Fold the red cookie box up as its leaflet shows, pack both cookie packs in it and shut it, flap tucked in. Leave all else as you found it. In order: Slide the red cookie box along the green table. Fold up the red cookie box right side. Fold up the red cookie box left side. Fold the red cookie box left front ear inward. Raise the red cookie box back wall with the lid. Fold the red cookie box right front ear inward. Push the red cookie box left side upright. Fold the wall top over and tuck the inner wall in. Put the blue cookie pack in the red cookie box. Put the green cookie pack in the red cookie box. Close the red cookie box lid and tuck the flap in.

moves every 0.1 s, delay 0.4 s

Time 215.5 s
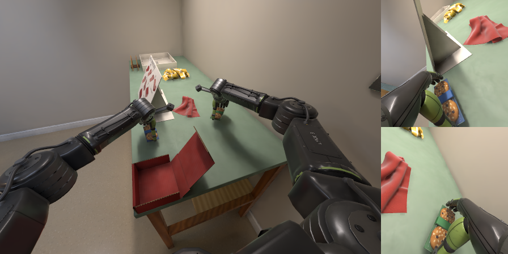C541 R536615412500600500539500592096t516482620i521613621m504612622r488611620l472604602e574563328 L450617374500600500540500408096t515518620i521388621m504388623r487388619l471397603e422569283

R491464482499493500500 L501489490499502500500
R491464480499493500500 L501489489500502500500
R492466479500493500500t498512502i499486504 L501490489500503500500
R492470481500494500500 L501491490
R493477485500495500500 L501493492500502500500
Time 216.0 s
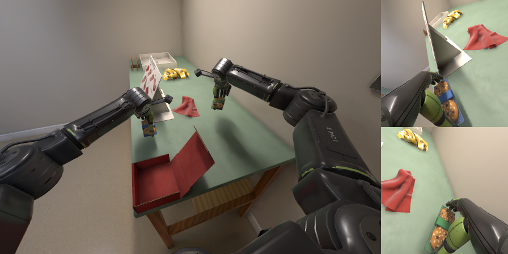C541 R533594406500600501530499595096t514481620i521613621m504612622r488611620l472604602e579554326 L451607371500600500535500406096t515518620i521388621m504388623r487388619l471397603e417563282

R495485490500497500500 L500496494
R497492494500498500500 L499498496
hold
hold
B499500500
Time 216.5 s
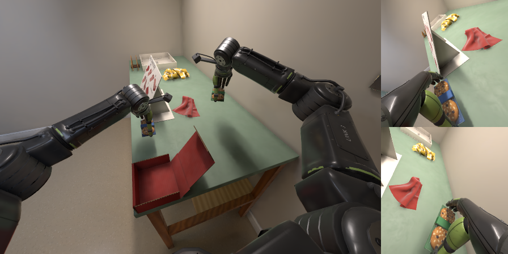C541 R529578397500600500520500598096t515483620i521613621m504612622r488611620l472604602e582549325 L452603367500600500532500405096t515518620i521388621m504388623r487388619l471397603e413561281

B492502500
L500498498 B478507500
Rt497510502i500485505r500492502 B463511500
B453514500
B448515500
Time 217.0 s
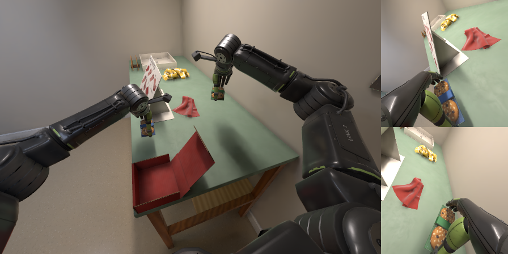C541 R528576395500600500517500599096t515483620i521613621m504612622r488611620l472604602e582549324 L452603366500600500531500405096t515518620i521388621m504388623r487388619l471397603e413561280

Lt498488502i500510503r501505502 B450515500
B458513500
R498504506 B470509500
Lm501508502r501507502 B485504500
hold
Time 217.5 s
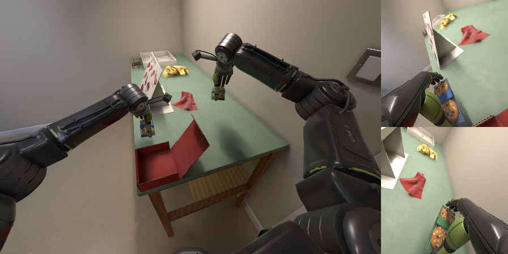C542 R528575394500600501517500599096t515482620i521613621m504612622r488611620l472604602e583549320 L452602365500600500531500405096t515518620i521388621m504388623r487388619l471397603e413561276

hold
hold
hold
hold
hold
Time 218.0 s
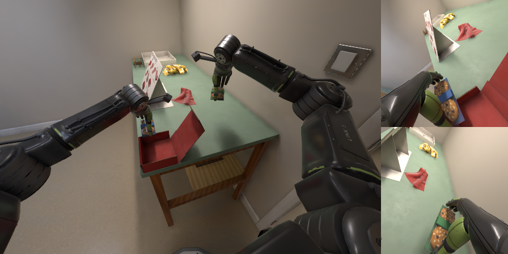C541 R528576396500600501517500599096t515482620i521613621m504612622r488611620l472604602e581549326 L452602367500600500531500405096t515517620i521387620m504388623r488388619l471397603e413562282

hold
Rt497509502i499484505m501496500r501492502
hold
hold
L501498493t497490502i499511504
